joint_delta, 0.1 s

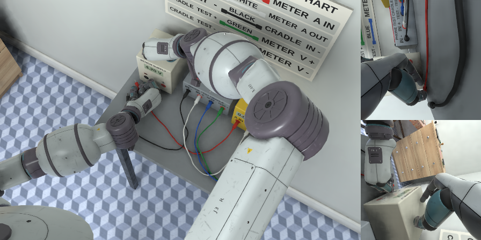R joints 124 6 -136 79 15 16 41, 790 196 169, 53 25 -81, -42 91 1, 28, tips 20 24 153, 22 90 154, 9 54 93. L joints 31 32 -38 109 -28 -60 0, 706 241 20, 53 69 -50, -81 58 -7, 5, tips 22 -40 153, 24 -76 155, 9 -54 93. Torso joints 509. Base. Camera 156 -221 1290, 36 20 -91, 49 -87 0

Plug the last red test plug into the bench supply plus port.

R498493493493499504503505t505497500i500502500m500500501 L500499500496499503501501t500500500i500500500m500500499 B500500500
